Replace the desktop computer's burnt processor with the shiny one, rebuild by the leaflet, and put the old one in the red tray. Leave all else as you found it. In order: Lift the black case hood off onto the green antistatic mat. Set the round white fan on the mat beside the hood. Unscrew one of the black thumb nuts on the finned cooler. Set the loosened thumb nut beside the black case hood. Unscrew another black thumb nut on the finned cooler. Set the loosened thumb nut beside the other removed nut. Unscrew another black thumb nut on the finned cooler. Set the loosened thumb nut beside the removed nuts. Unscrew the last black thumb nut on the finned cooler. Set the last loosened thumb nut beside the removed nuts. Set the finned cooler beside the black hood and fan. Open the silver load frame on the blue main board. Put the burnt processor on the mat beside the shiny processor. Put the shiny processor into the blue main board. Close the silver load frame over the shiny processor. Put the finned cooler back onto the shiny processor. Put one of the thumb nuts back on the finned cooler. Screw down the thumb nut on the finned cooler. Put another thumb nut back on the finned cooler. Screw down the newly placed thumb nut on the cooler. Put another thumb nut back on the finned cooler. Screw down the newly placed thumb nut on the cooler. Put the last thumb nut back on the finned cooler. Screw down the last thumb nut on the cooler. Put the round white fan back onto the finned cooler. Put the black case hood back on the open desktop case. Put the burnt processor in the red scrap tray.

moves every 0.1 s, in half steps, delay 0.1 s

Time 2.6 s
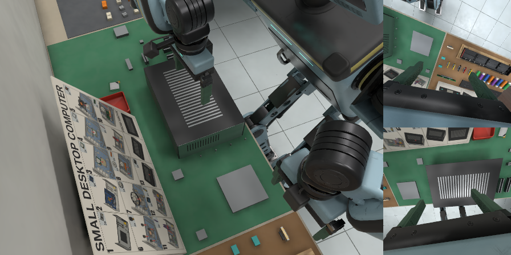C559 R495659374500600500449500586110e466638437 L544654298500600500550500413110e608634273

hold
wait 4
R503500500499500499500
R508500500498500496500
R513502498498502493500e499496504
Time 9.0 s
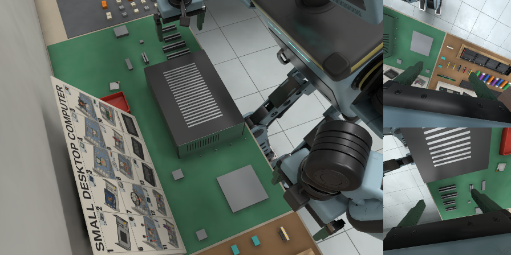C559 R486674434496599513407501462110e472626501 L544654298500600500550500413110e608634273

hold
hold
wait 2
L499502504503500500500
L499502510506500500500
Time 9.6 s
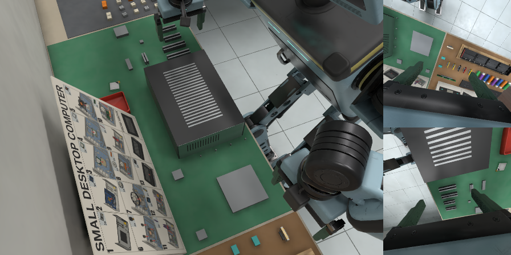C559 R486674434495599513407500462110e472626501 L544655298500600500550500413110e608634273

L501504514508500500500
L500506518510500498500
L500506524513500498500
L500506530515500498500
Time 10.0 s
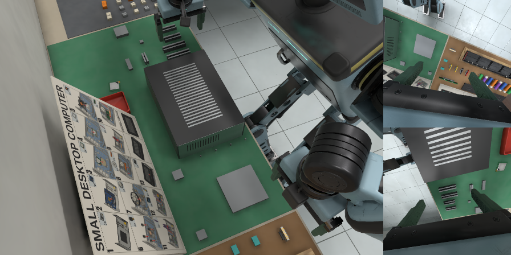C559 R486674433495599513407500462110e472626501 L544656301501600507550505414110e608635273

L502506534518500498500
L501504538521500497500
L501504544525500496500
L502502548528498496500e501500501
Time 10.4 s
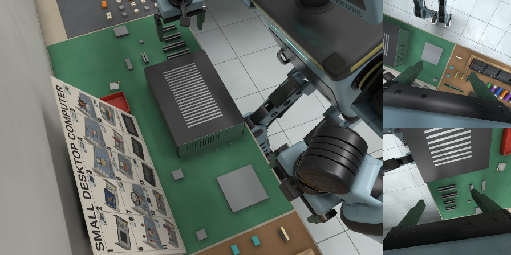C559 R486674433495599513408500462110e472626501 L544657309503598521550517415110e607637273

L504498552531496493500
L504494555532496491500
L504490558535496491500
L506486559538494488500
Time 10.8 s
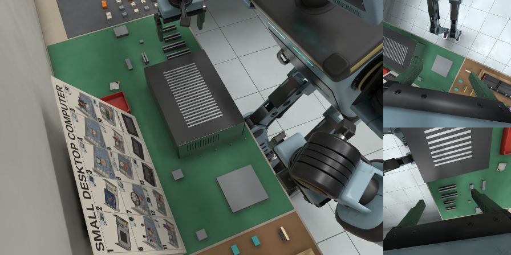C559 R486674434495599513407500462110e472627501 L545656320507590543554533422110e607638273

L507480561540492485500
L507472561543492485500e501506499
L507464561546492482500e500504500
L506458559546490479500
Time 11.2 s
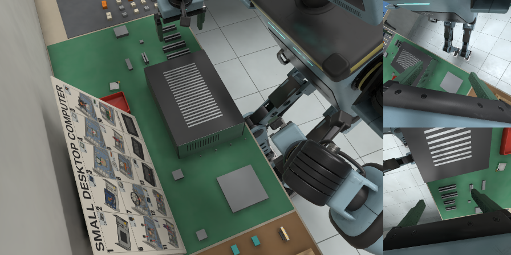C559 R486674433495599513407500462110e472626501 L546651334513572568562548438110e607640273

L503450556547488475500
L501442550548488471500
L497436543551486468500
L490430534552486463500e504512498
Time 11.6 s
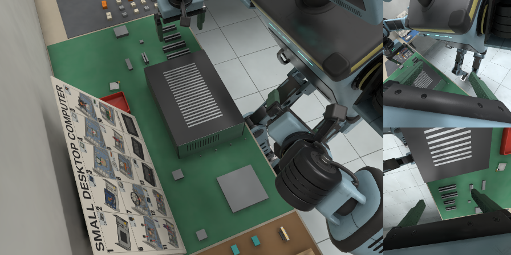C559 R486674434495599513408500462110e472626501 L547640345517541590577552462110e606643273

L486426525552486461500e503506500
L478422515553486456500
L472424504553488453500
L464424492554488449500
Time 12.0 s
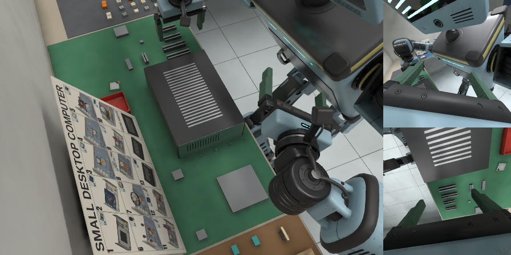C559 R486674434495599513407500462110e472626501 L543623350513500599593535488110e606645273

L455428481554490446500e500514500
L446434470557490443500e503512500
L438444461556492440500
L432456450555496436500
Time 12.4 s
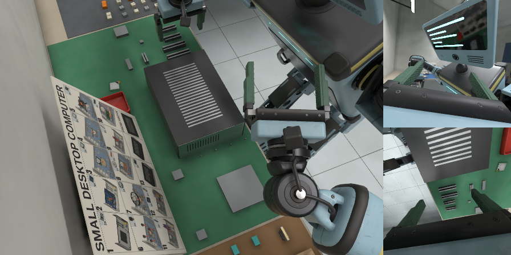C559 R486674434495599513408500462110e472627501 L533609345497458591600496502110e606649273

L426468442555498436500
L419486438555500433500e506514500
L415502436556502432500e506510500
L413518438554502431500e501512501
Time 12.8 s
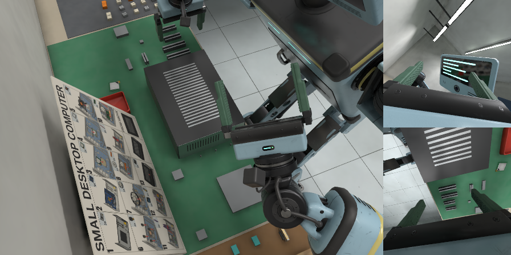C559 R486674433495599513407500462110e472626501 L517603333469434568586450491110e606652273

L411536447553504429500e496512502
L407554459551508425500e494508500
L404572484545514420500e483504501
L412580517534518420500e472498501
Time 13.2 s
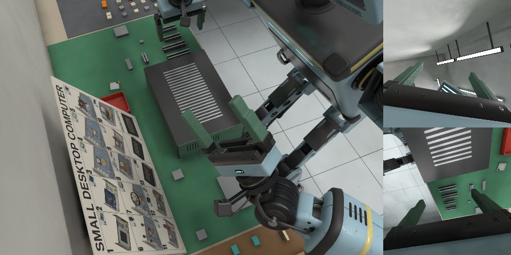C559 R486674433495599513408500462110e472626501 L499610323440435547555424466110e606653273

L423580546522520425500e463492502
L441572568511522431500
L453570579505522435500
L467568581498520439500
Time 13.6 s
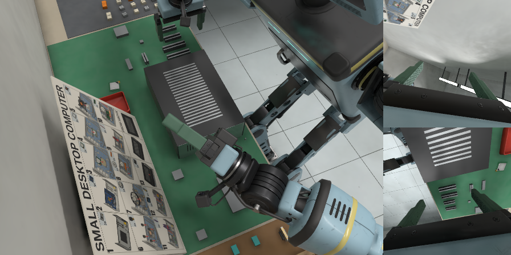C559 R486674433495599513407500462110e472626501 L482629333418472550496416446110e595651274

L480568579494518441500
L491568576493516442500
L501568571490514442500
L510566563489512444500
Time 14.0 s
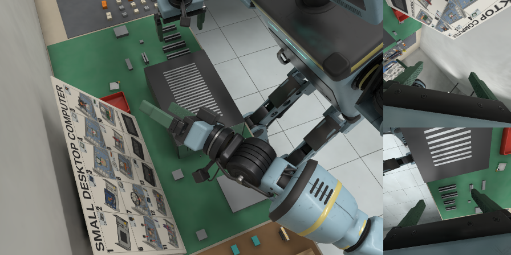C559 R486674433495599513407500462110e472626501 L478643350421509561454426452110e585647276

L520566556487510445500
L527562548483508447500e460474515
Re499506499 L533560541482504449500e456476519
L537556533479502452500e459476519
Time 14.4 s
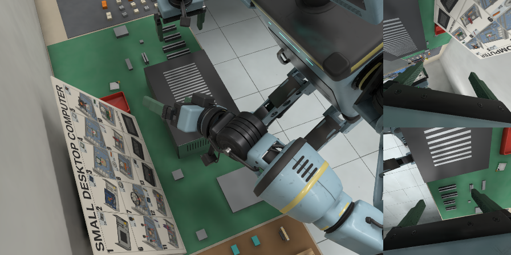C559 R486674433495599513408500462110e472627501 L483657361436545563425446462110e576641279

L541554523476502454500e460476520
L542544516477500457500e466470520
L546542509475498459500e466470520
L545534503474496463500e469470523
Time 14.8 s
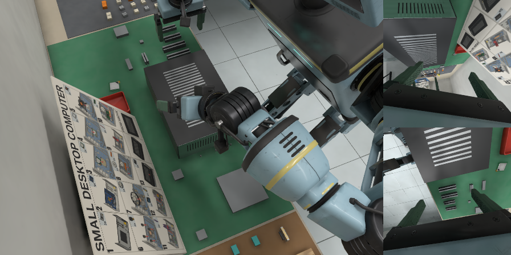C559 R486674433495599513407500462110e472627501 L491668366456573553410468469110e569635283

L545532498473496465500e471478520
L542522492471496469500e471474523
L542520489472494472500e476474521
L539514487472494475500e477478520
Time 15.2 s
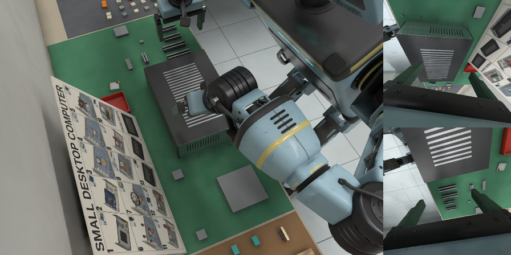C559 R486674433495599513408500462110e472627501 L501674365475590535406485471110e563630288

L539512484473494476500e481478518
L535506483473494479500e480480519
L532504483474494482500
L529500483477494484500
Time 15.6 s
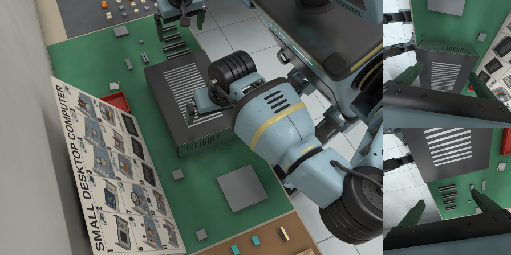C559 R486674433495599513407500462110e472627501 L509676362489598515405495468110e559626292

L526498483478496486500
L523496483479496487500e487490515
L519496485482496490500
L516496488484496491500
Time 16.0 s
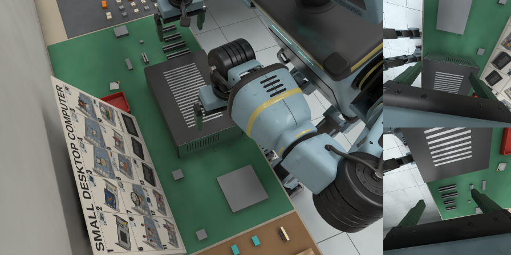C559 R486674434495599513407500462110e472627501 L514675358499600499406499466110e557623294

L514494488487496494500
L511496491488498495500
L510496492490498496500
L507498495493498496500e494502503
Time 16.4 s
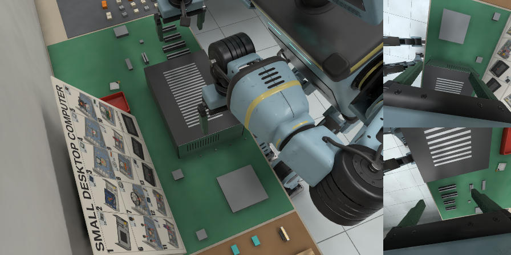C559 R486674433495599513407500462110e472627501 L517674356504599490407500463110e556620296

L503498497
L501500499
hold
hold
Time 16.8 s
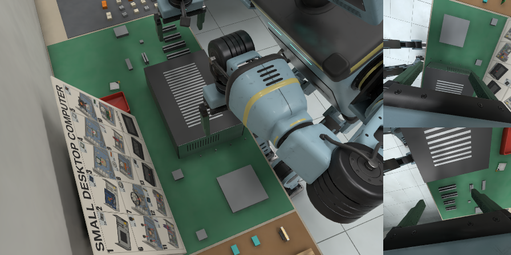C559 R486674433495599513408500462110e472627501 L518674355505599487407500463110e555621297

hold
R497526494 L494526503
R495552490 L489554506
R495564490 L488564508
R495562490 L489558509
